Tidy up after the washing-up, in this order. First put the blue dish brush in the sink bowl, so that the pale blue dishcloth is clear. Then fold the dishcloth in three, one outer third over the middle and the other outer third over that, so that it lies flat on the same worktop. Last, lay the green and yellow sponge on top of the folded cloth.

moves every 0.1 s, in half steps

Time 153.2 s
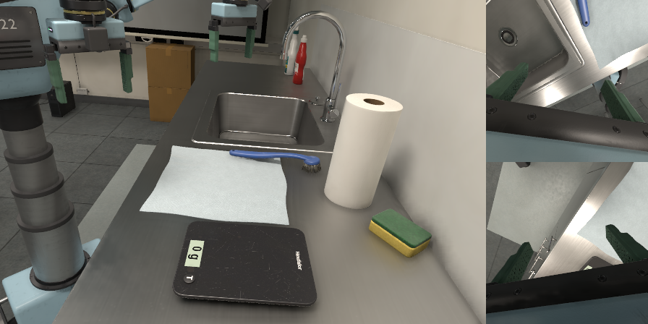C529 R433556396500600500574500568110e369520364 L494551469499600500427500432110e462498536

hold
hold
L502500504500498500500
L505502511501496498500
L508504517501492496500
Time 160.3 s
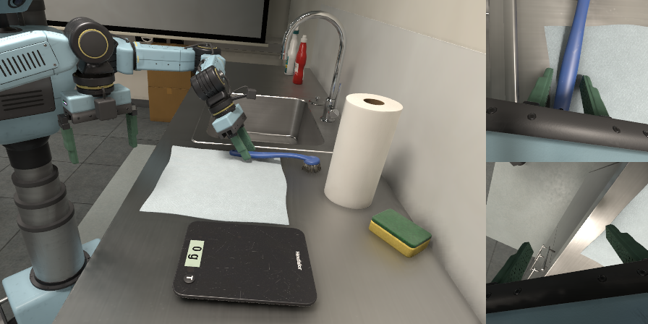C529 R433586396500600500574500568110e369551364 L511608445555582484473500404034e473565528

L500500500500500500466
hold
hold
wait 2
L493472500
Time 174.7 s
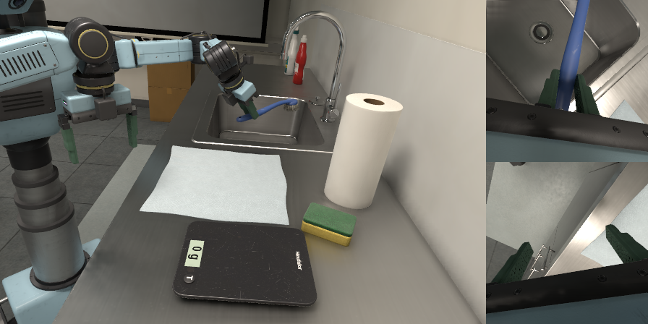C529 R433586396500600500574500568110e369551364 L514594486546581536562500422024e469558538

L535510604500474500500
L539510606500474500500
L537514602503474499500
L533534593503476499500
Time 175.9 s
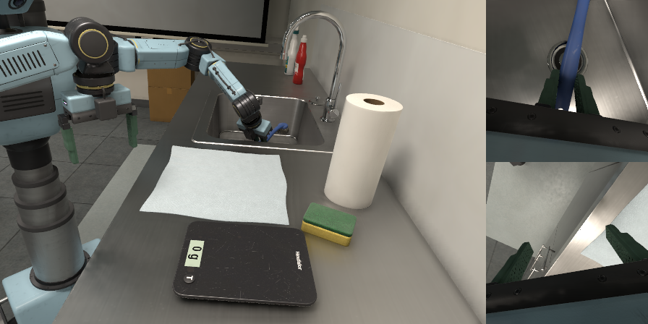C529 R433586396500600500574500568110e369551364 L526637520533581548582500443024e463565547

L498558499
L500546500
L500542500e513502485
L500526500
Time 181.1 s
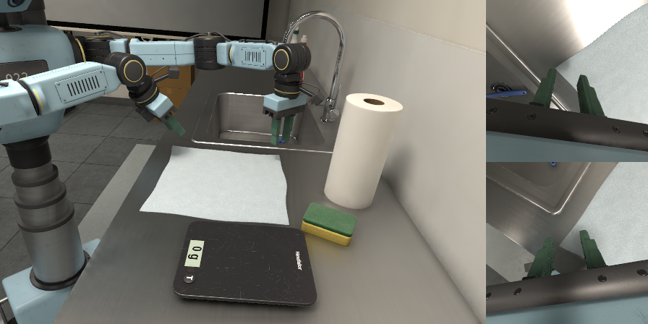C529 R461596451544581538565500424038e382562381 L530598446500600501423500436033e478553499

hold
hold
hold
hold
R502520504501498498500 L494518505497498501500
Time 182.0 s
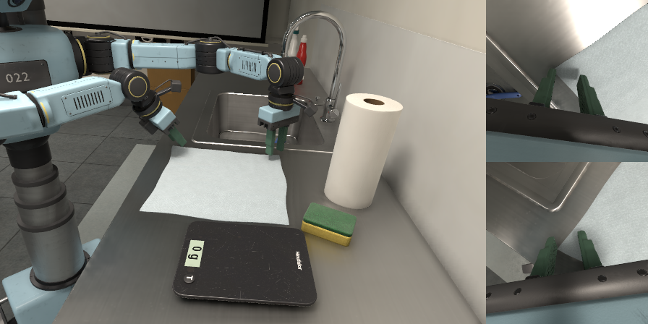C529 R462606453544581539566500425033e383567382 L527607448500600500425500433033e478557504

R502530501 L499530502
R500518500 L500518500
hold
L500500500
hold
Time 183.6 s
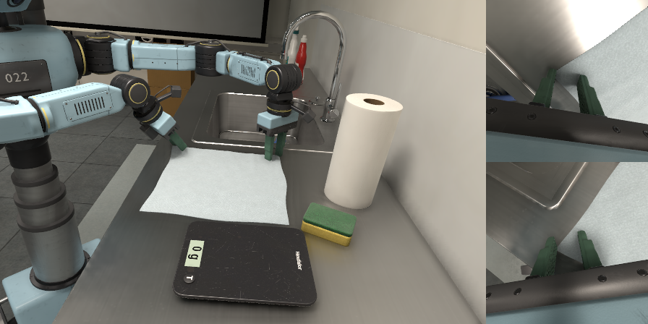C529 R462608453545580539567500425027e382569383 L527610448500600499425499433032e478559505

R506510495499500502490 L496510495502500501490
R506510495 L496510495502500501492
R505510493499500502491 L496510495500500500490
R507510493 L495510497500500500491
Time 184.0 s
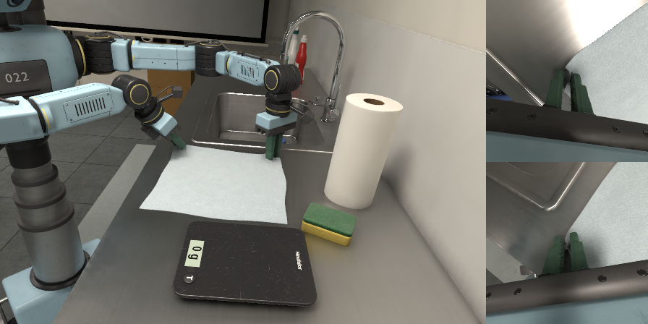C529 R463608452545580539567499426007e383569383 L526610447500600499425500433012e479559505

R507510493499500502495 L496510495500500500494
R506510492 L496510495
R503510495 L498510496502500501495
R503512495
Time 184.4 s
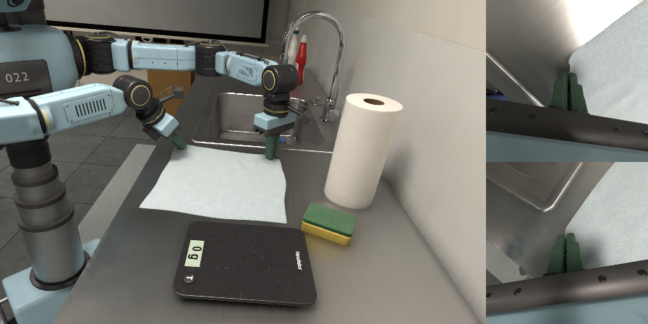C529 R464608451545580540567499426002e383569383 L525610446500600499425500433002e479559505

hold
hold
R503500492498512503500 L499498494497490501500
R505486486499522504500 L500486490496480499500
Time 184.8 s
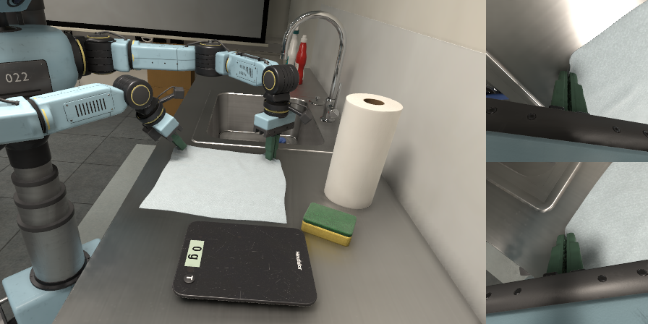C529 R465608451545581538564500423002e383568383 L525610445500600499427499431002e479559505

R502470482501530503500 L501468484494472498500
R500460478499534502500 L497458479494466498500
R501464474499536502500 L497462476494464498500
R501470470499536502500 L501472474494464498500
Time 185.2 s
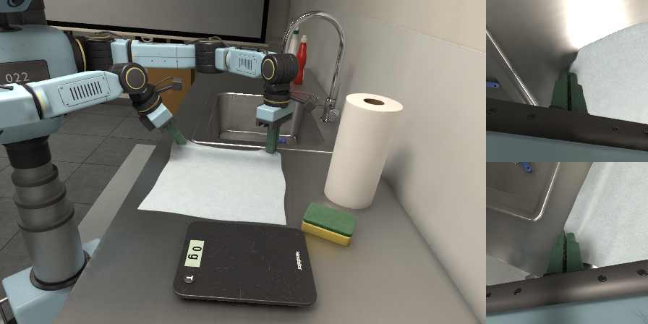C529 R465601446552582526544501410002e382562382 L524603441502600495446497416002e479557503

R501476467498538503500 L500476468494462498500
R499480466499538504500 L498478464494464498500
R498484464501536503500 L498484464494464498500
R499486463499536502500 L499488466494464498500
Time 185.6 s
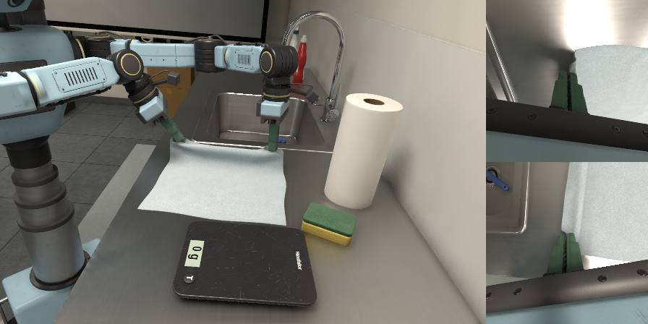C529 R465596438555583510517501401002e382557381 L524598434505600492471493404002e479555499

R499494463498536503500 L499492466494464498500
R497502462498536503500 L499498466492464497500
R495508461499536502500 L499506463493464495500
R494514462501538503500 L499512463495462497500
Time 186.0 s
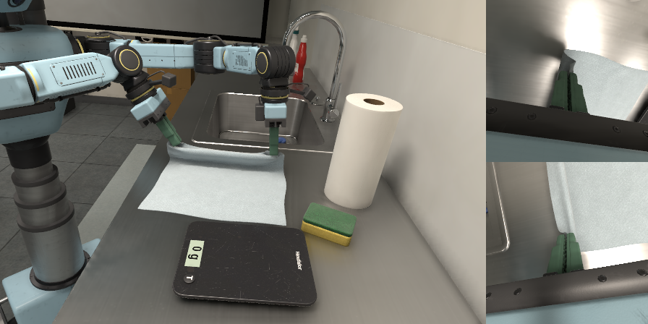C529 R464596430555584494489500401002e382555381 L524598426510599489498489401002e478555494

R496518463501538503500 L499516466494462498500
R497520466499536504500 L500518468494464498500
R496526471498532503500 L499524470494468498500e498504482
R495534472499528502500 L499530473495472497500
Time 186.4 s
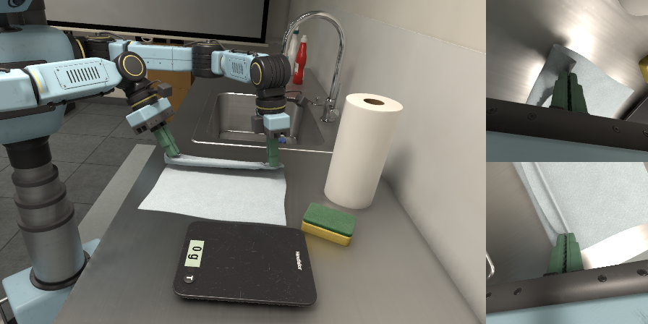C529 R464600423550585482466500406002e383556382 L523601419513598488522486403002e478557489

R494536477501524503500 L500532478495474497500
R494532484501520503500 L501530484497478498500
R496520492499512502500 L502520494498488499500
hold
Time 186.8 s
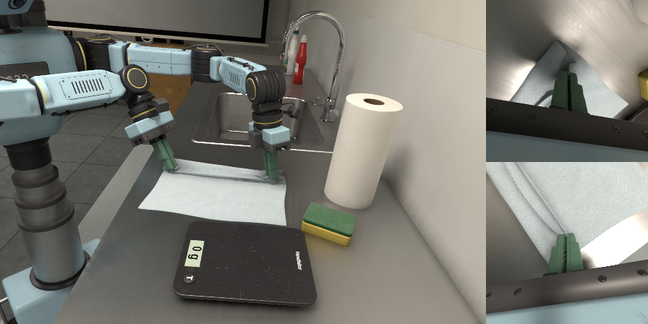C529 R463607418546585473450499413002e383559383 L523608415517598488539483409002e478559487

hold
hold
R498500503501500503514 L503498502500500500514
R498500506501500503520 L503496502500500500518
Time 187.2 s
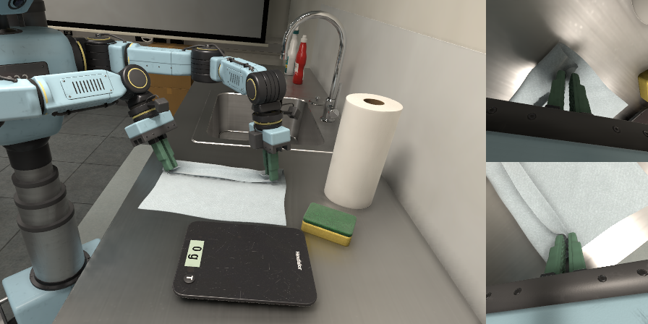C529 R463607418545585473449499414007e383559383 L523608415516598488539483410009e478559487

R500498507 L502494504
R499496504500498500506 L501496503500500500507
R499500502
R498504499 L500502500
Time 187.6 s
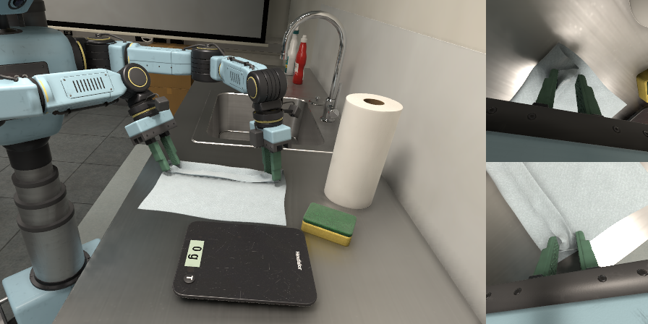C529 R462607419545585473450499413027e384559384 L523607416517598488539482410027e478559487

R495506489 L505504493
R490502479 L509504484
R483498469 L510500471
R478494461 L515496464
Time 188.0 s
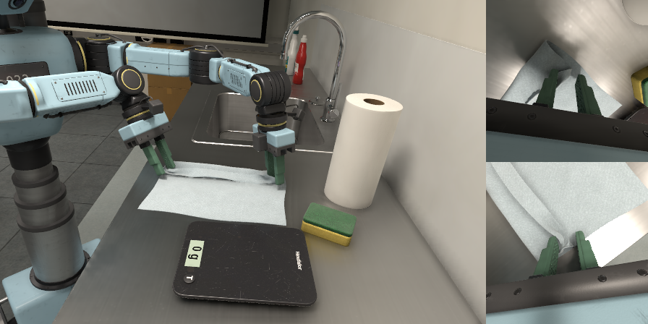C529 R460607415545585473450499413027e381559379 L525608412516598488539483410027e477559482

R476488457 L519492455
R476480454 L522484450
R483458454502502501500 L516460455
R491438460502504504505 L508436464499502497504
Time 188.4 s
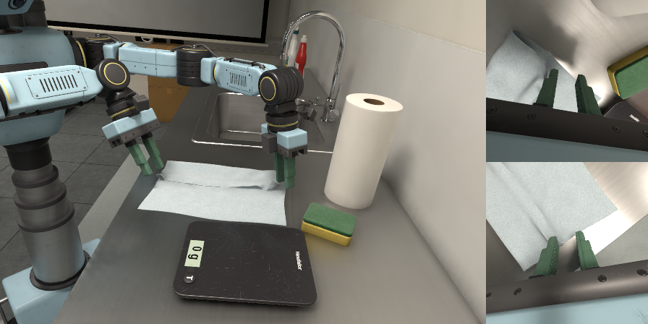C529 R455600404545585473449500414027e376556371 L529601401516598488539483410029e471556465

R497454466508508513500 L500446468505510489500
R500484468517514521500 L494472469512518482500
R505502465519518525500 L492492466515522479500
R506506463519518525500 L487500462513524477500
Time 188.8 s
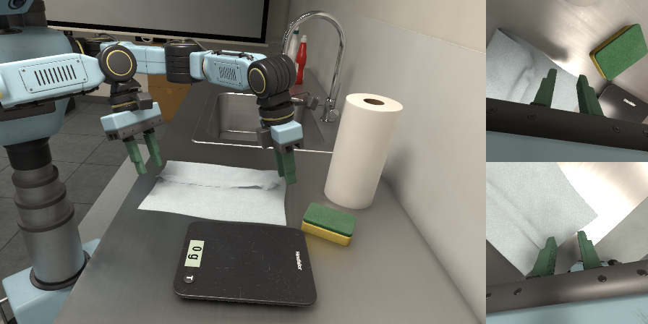C529 R455596397528594480440501420032e375553371 L527595394528596493524486404031e466552456

R505506460520518524500 L483502462514524476500
R505506457520518524500 L484504460516524477504
R505506457519518525500 L484504460515526479500
R505506460519518525504 L484502463515524479500e487494484
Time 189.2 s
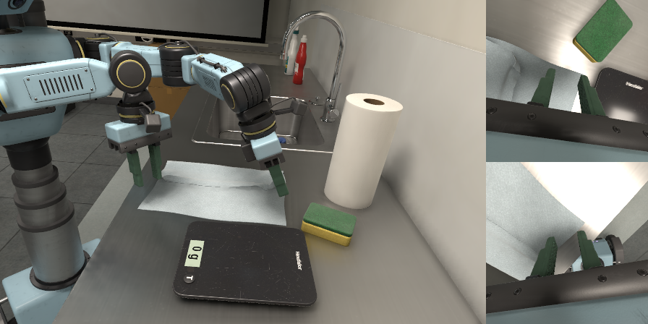C529 R456597389510599492431501428032e379554376 L524596386541591496505493400035e464553453

R506504470515514520500 L489502470511520481500
R503502478510510514500 L490500476507514486500
R502500487504506505497 L495502487505508493500
R501500496 L498500496501502498503
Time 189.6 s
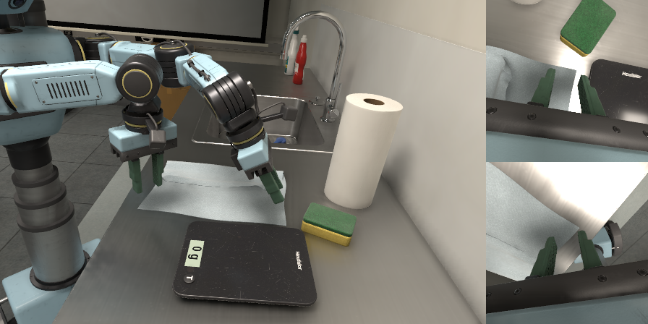C529 R457598384499600501425500433033e383554384 L522596381550586497494500400037e462552451

R499500497500500500500 L500500500
L502500501500500500495
L500500500
hold
hold
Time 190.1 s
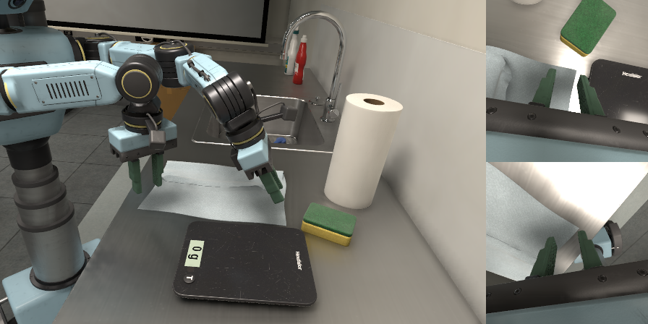C529 R457598384499600501426500433033e383554384 L522596381550586497494500400033e462552451

hold
R499520504498502499500 L504520501501500503500
R498538506498504499500 L509540501501502506500
R498544506 L507548500500502507500
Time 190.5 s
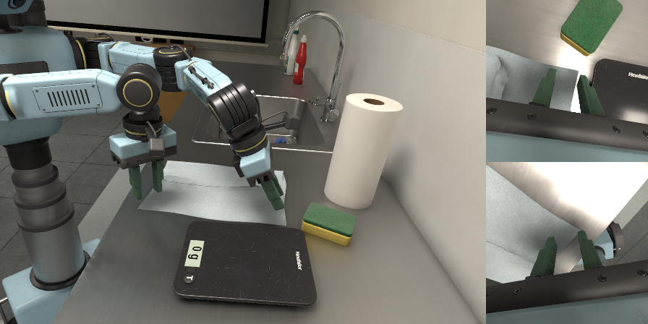C529 R456603385500600500424500435033e383556383 L523602382548588497493500400033e461555449

R498540506500502500500 L506544502499502504500
R498536503 L503538502
R500530500 L502532501
R500518500 L501518498
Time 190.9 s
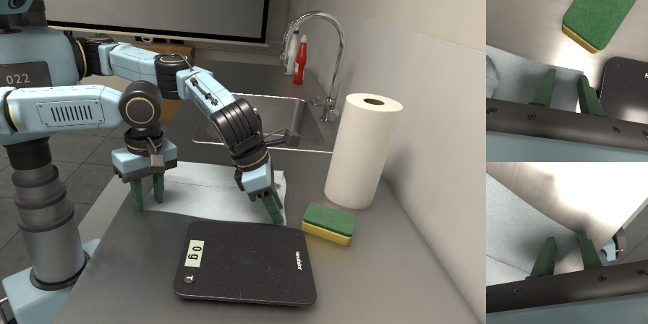C529 R456610385500600500424500435033e382560381 L523610382547588496492500400033e461559449

hold
R500506500500500500500 L500504500
hold
hold
hold
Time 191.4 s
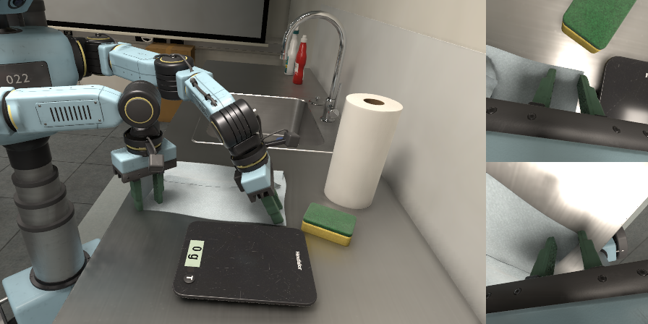C529 R456610385500600500424500435033e382560381 L523610382547588496492500400033e461559449

L501506498
R500508500500500500492 L503508499499500502492
R502508501 L502508504
R505508503502500501490 L503508507502500501490
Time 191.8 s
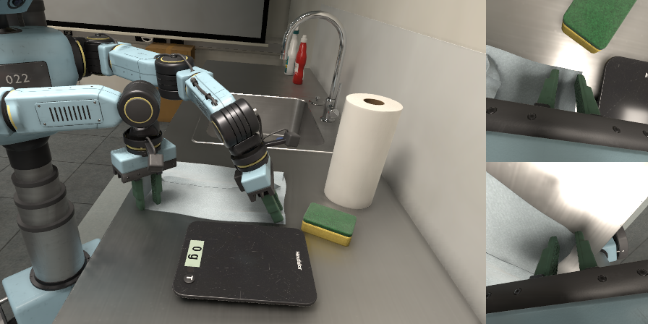C529 R456610385501600500424500435018e382560381 L523610382547588496492499400018e462559450

R507508507 L504510508
R505508506500500500492 L504510508500500500493
R505508506 L505510511
R508508506502500501495 L505510511
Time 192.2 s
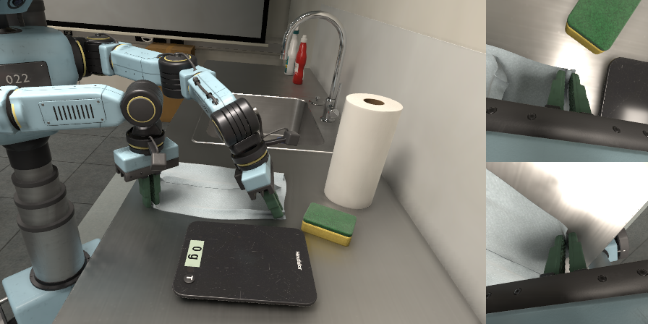C529 R457610386501600500424500435002e383560383 L524610383547588495492499400009e463559452

R508508506 L503510509
R508508506 L505510511
L504512508
hold
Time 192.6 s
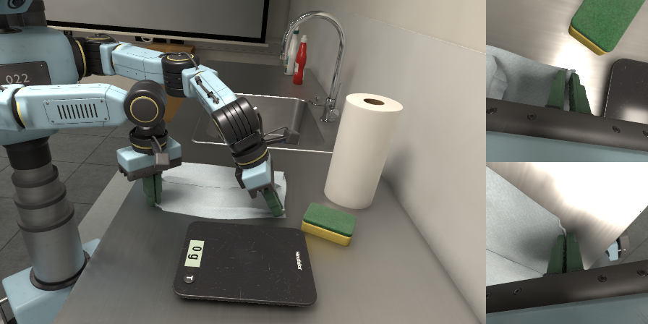C529 R458610387500600500424500435002e384560385 L524610384547588495492499400009e465559454

hold
R503506502500500500500
R502500504499494497500 L503504507502498504500
R503486509498484496500 L502490511503498509500
R503470514499474494500 L501472516502500511500
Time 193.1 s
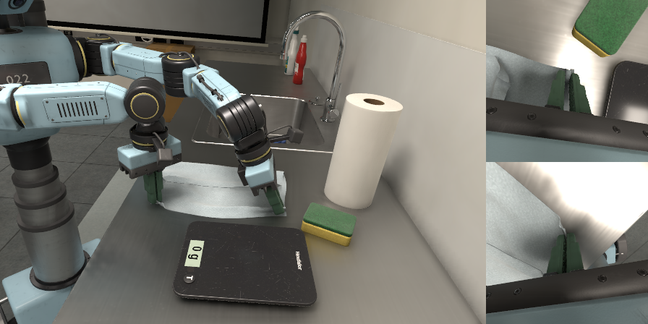C529 R459608388502600499429501429002e384560384 L524608386543590497493500400009e464559453

R501456523498468492500 L499458519501500513500
R501456527498464492500 L501458527501500513500
R504464529498464492500 L503464531501500516500
R503472534500464490500 L505470539503500517500
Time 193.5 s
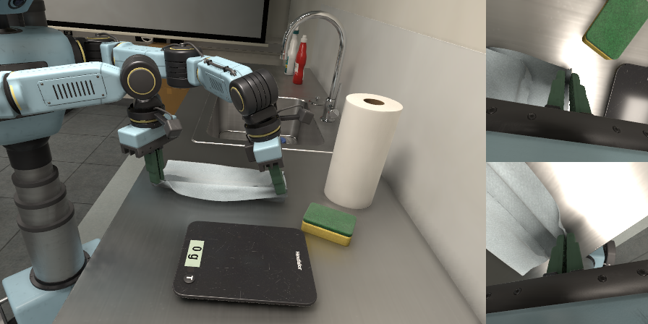C529 R460599394510600499451504413002e382555381 L525599392533594497493500400009e466554456

R503476538500462490500 L503474541501500516500
R501478542497462491500 L503480546500500517500
R503482546497464491500 L505488549502500518500
R504490544498464492500 L505496549503500517500
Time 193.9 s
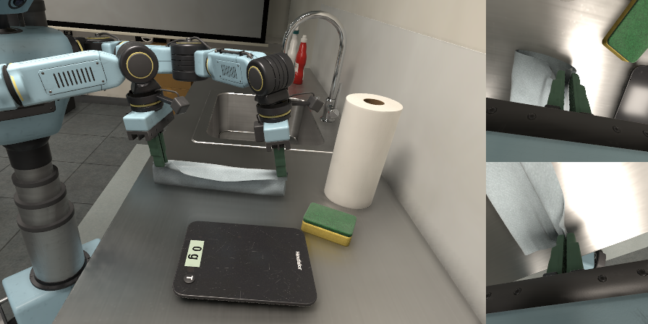C529 R460595404517599501477505403002e381554380 L526596402521598499493500400009e468552461

R502498543498464492500 L503506548503500517500
R503504546500464490500 L503516548501498516500
R503512546500462490500 L503522546501498516500
R501518544498462492500 L503526541501500516500
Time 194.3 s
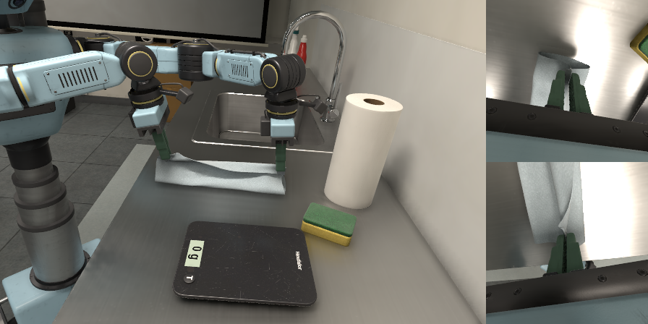C529 R461596414523597505506504400002e382555380 L526599412509600500493501400009e472553467

R501520542498464492500 L503526531501500513500
R501522537498468492500 L500526524500500510500
R501530534498472492500 L501528520501500506500
R500536529499474494500 L501530516501500506500
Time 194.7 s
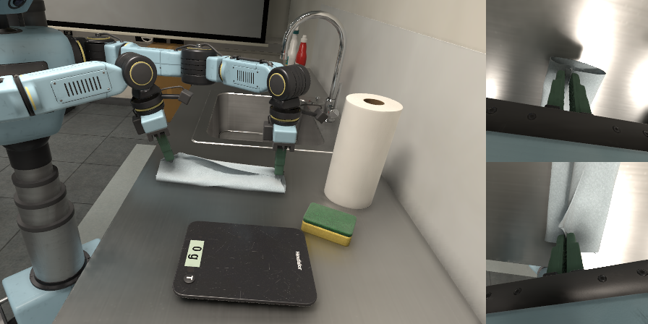C529 R461602422527596510529501404002e382559381 L527605418502600501493501400009e473557470

R500536522499478494500 L502528511501500506500
R500528514501484496500 L500522507
L499510504501500503500
R499504502
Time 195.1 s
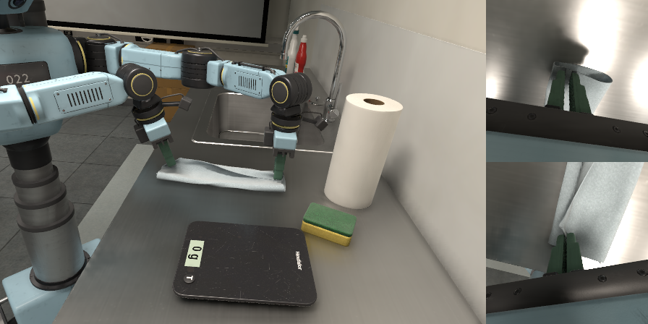C529 R461607424529595512538500408002e382563380 L527609419499600501493501400009e473559470

R500500500 L501498498500500500500
hold
L500500500
hold
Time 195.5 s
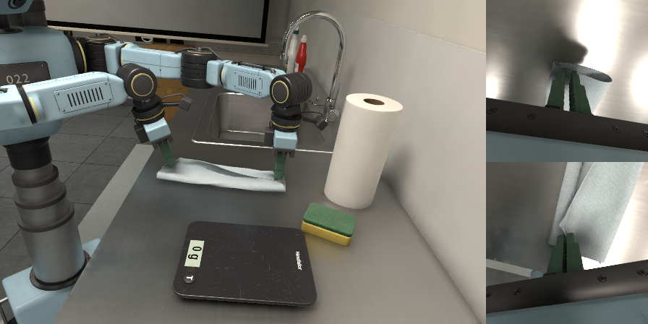C529 R461607424529595512538500407002e382563381 L527609419499600501493501400009e473559470

hold
R499498497498500499514 L499498497500500500505
R499498497498500499524 L499496497500500500518
R499496497 L499494497
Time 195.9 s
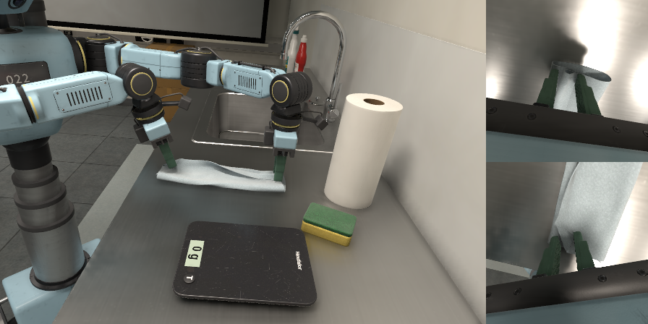C529 R461606424529595511538500407021e382562380 L527608419499600501493501400027e473559470

R499498497500500500506 L499496497500500500512
R499502497 L498498496
R498508503 L498500499
R494506515 L500502507
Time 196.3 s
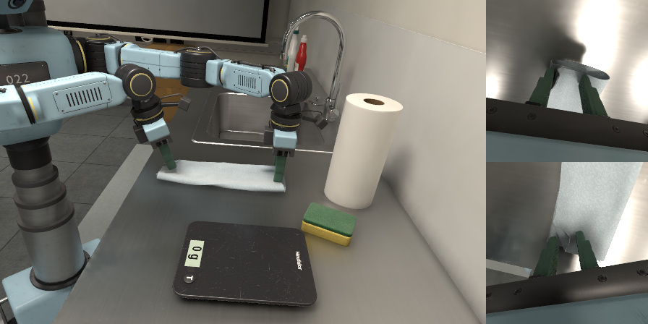C529 R461607424529595511538500407027e382563380 L526608418499600501493501400039e473558469

R488500528 L500506517
R484496538 L501504527e512496542
R482492544 L504498537
R481482545 L504494547
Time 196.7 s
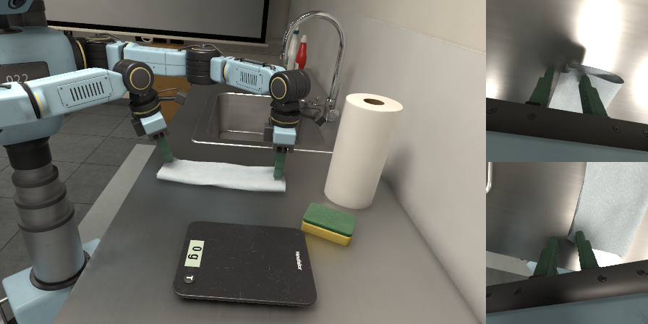C529 R458606431529595511538500407027e382562382 L527608424500600501493501400039e476558477

R480468540 L503490553
R477446516499500504500 L502470550
R472432488497500508500 L502450536498500499504
R461444454495500511500 L505446503498504492500
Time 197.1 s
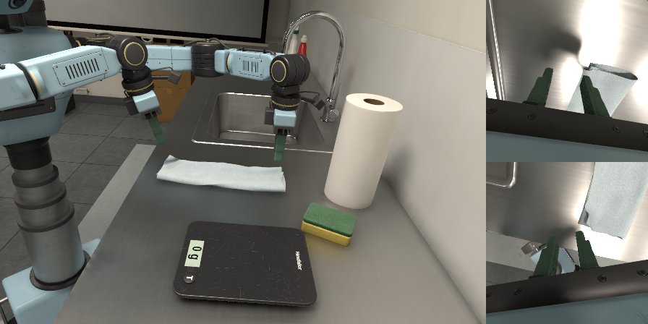C529 R452594434526596510538499407027e382556382 L528600434501600500493500400043e478556489

R453466427495500514500 L508456471497510483508
R451480416494500515500 L509472441493514476500
R451480416493500517500e470492455 L510486425491516470507
R452480418493500517500 L512494419491516467500
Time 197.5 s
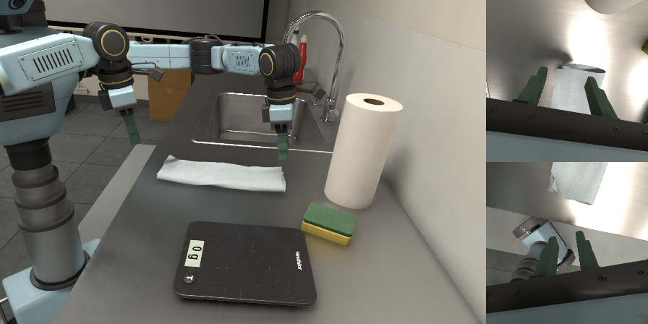C529 R441588417514599506538500407027e376552372 L530595421520598494482498402057e477553486

R451480416493500517500 L512494416491516467507e494498474
R451480416491500516500e461472458 L512492416489516466500e495494475
R452482421493500514500e458462462 L512492416489518466507
R461486437494500513500e463462472 L512494416491518467500
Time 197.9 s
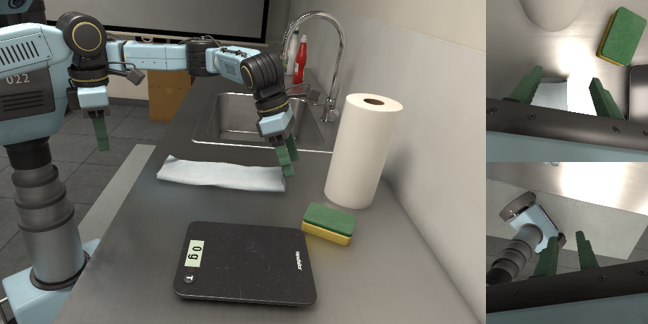C529 R430584399504600501538499407027e367547362 L532593402542589483468497405071e476553479

R474488453496500509500e472464484 L510494415491516467507
R487492477498500506500 L509492419491516467500
R496496492 L509492424491516467503
L507494440493512476500
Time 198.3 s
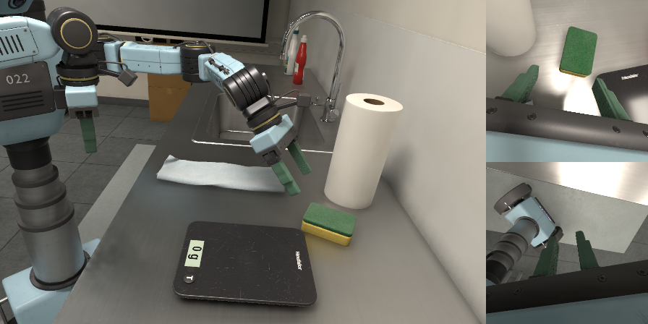C529 R427583395500600499538499408027e363542360 L534592385559576471457500410081e473555470

L505496460494508484500
L504498481
hold
hold
hold
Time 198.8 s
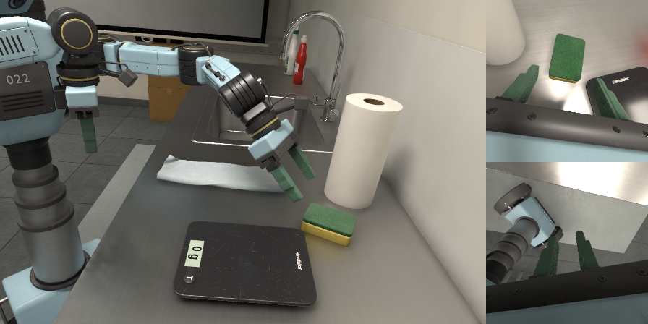C529 R427583395500600499538499408027e363542360 L534591381562572468455500411081e472555467

R519510515503498495497
R539520532508494488490
R558530547513492485500
R569534555515492481494
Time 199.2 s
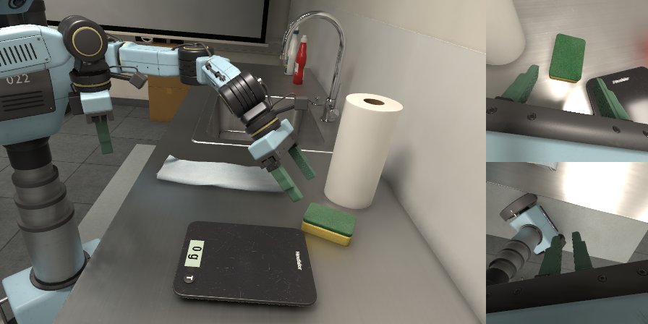C529 R435587401507600505541502409017e367546363 L534591381562572468455500411081e472555468

R576538559516492480500
R576536562517490478496
R578536563516490477500
R575536561516490477495
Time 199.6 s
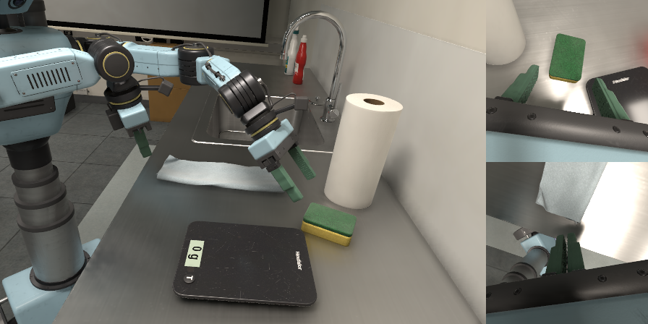C529 R452595414521596518548505413004e375554370 L534591381562572469455500411081e472555468

R561530549514492480500
R547526537513494485500
R532528524507496490500
R519532515
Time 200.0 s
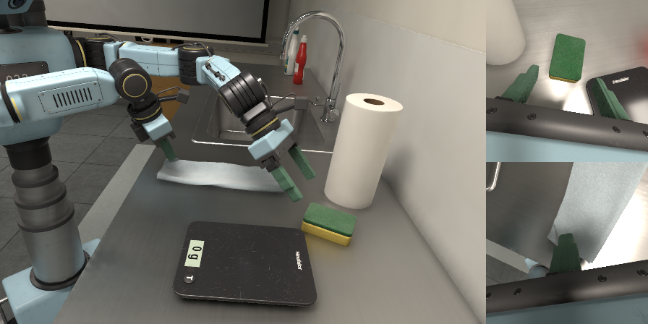C529 R463602422531591527553507416000e379561376 L534591381562572468455500411081e472555468

R512536508
R508534506
R499520512
R491504516500500500521
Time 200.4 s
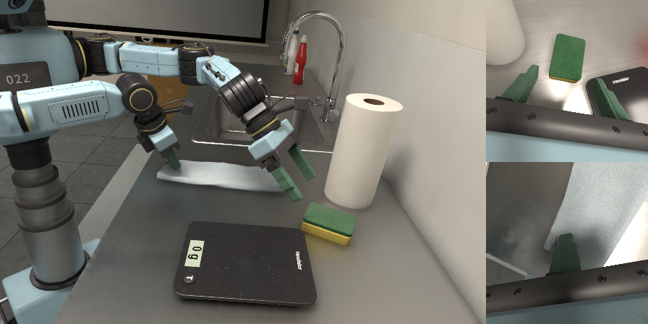C529 R464608424531591527553507416000e380564378 L534592381562572468455500411081e472555468

R488498518
R488498518500500500533
R486498520
R488498518500500500526
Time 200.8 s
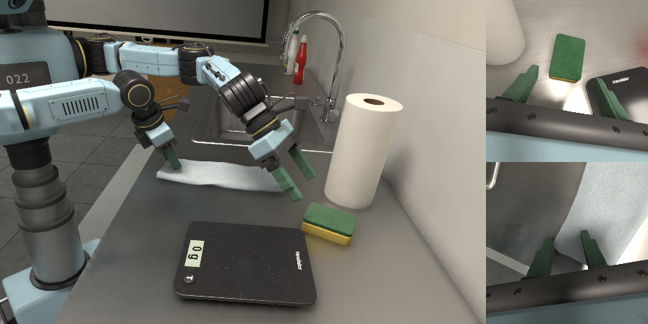C529 R462608428531591527553507416040e380564378 L534591381562572468455500411081e472555468

hold
R498498503
hold
R498496499
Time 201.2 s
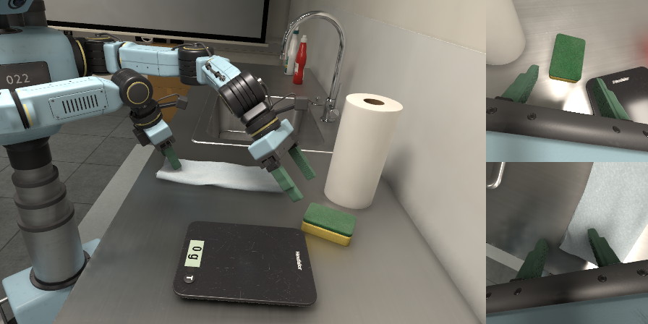C529 R461607430531591527553507416061e380563377 L534591381562572468455500411081e472555468

R493476495
R488456489
R475454476497502505500
R462460460490502510500
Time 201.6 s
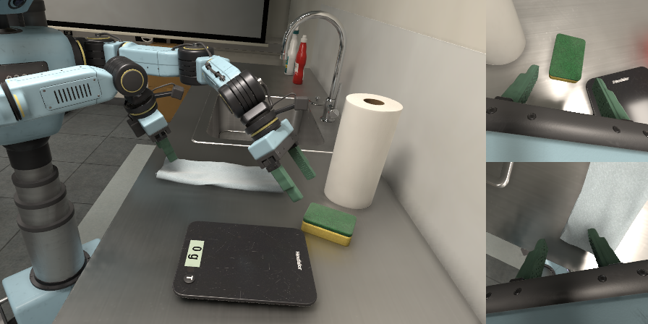C529 R458600427530592526553506415061e378559375 L534591381562572468455500411081e472555468

R446464441486502517500
R433462428484502520500
R429462423483502522500
R429464420483502522500
